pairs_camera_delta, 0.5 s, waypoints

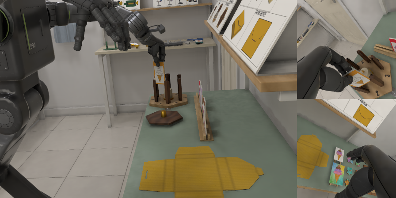R -103 -118 697, 9 95 31, 94 2 -34, 96, tips 15 -12 123, 21 106 124, 4 106 125, -13 107 122, -28 104 102. L 45 -152 1372, 13 91 40, -54 40 -74, 0, tips 15 -40 124, 23 -53 125, 6 -54 125, -10 -43 56, -22 -42 51. Camera 1259, -9 -95 -31

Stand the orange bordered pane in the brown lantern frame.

R: position x=+0 y=+0 z=+0 rotation rx=+0.0 ry=+0.0 rz=+0.0 | L: position x=+3 y=+35 z=+12 rotation rx=+0.0 ry=+0.0 rz=+0.1 thumb thumb_x=+2 thumb_y=-16 thumb_z=-6 index index_x=-1 index_y=+8 index_z=-3 middle middle_x=+0 middle_y=+7 middle_z=-3 ring ring_x=+0 ring_y=+0 ring_z=+0 little little_x=+0 little_y=+0 little_z=+0
